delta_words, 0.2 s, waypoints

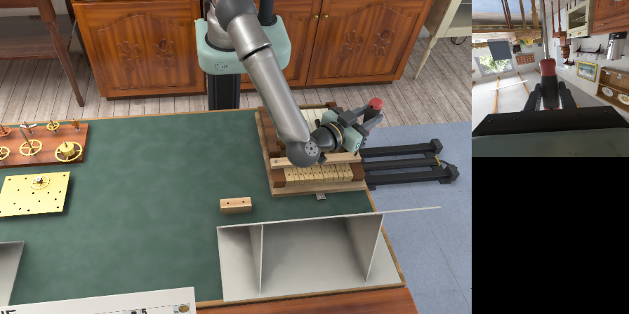R 354 672 714, 83 -1 56, -56 0 83, 32. Base. Camera 891, 2 76 65, 100 -2 0

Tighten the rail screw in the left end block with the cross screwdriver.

R down 1 cw 9 close 32 B500500500
